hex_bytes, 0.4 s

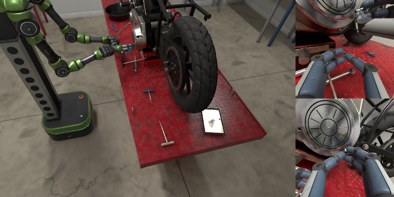R -103 938 1377, 97 -10 20, 11 -53 -84, 0, tips 0 -7 144, 12 12 147, -12 4 144. L -130 1034 1424, 92 7 -38, -38 -1 -92, 0, tips 0 9 145, 12 -12 146, -12 -5 144. Base. Camera 1906, 2 76 65, 100 -2 0

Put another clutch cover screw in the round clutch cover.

7FB800829800800800FFF800800800800800800800800800800800800800800800FFB800800800800800800800800800800800800
